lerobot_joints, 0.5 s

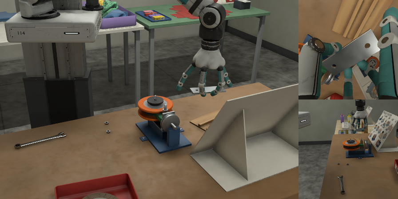R joints -64 57 68 0 55 57, 353 610 157, 0 0 -100, 99 13 0, 41, tips 0 -33 146, 95 -31 143, 16 21 146, -16 21 146, -89 -29 146. Torso joints 861. Camera 1439 381 664, -89 3 -45, 3 100 1
{"j1.pos": -64.3, "j2.pos": 56.9, "j3.pos": 67.6, "j4.pos": -0.1, "j5.pos": 55.2, "j6.pos": 56.9, "grip.pos": 26, "thumb_x.pos": 0.0, "thumb_y.pos": -33.4, "thumb_z.pos": 146.5, "index_x.pos": 94.8, "index_y.pos": -30.6, "index_z.pos": 143.3, "middle_x.pos": 16.0, "middle_y.pos": 20.7, "middle_z.pos": 145.7, "ring_x.pos": -15.9, "ring_y.pos": 21.3, "ring_z.pos": 146.0, "little_x.pos": -88.8, "little_y.pos": -29.2, "little_z.pos": 145.5, "t1.pos": 861.2}

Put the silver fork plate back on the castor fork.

{"j1.pos": -63.0, "j2.pos": 52.1, "j3.pos": 74.5, "j4.pos": 0.0, "j5.pos": 53.2, "j6.pos": 34.6, "grip.pos": 17, "thumb_x.pos": 0.0, "thumb_y.pos": -16.4, "thumb_z.pos": 139.9, "index_x.pos": 99.6, "index_y.pos": -32.1, "index_z.pos": 139.9, "middle_x.pos": 14.7, "middle_y.pos": 7.9, "middle_z.pos": 140.7, "ring_x.pos": -14.7, "ring_y.pos": 9.4, "ring_z.pos": 141.8, "little_x.pos": -88.7, "little_y.pos": -29.3, "little_z.pos": 145.6, "t1.pos": 861.2}
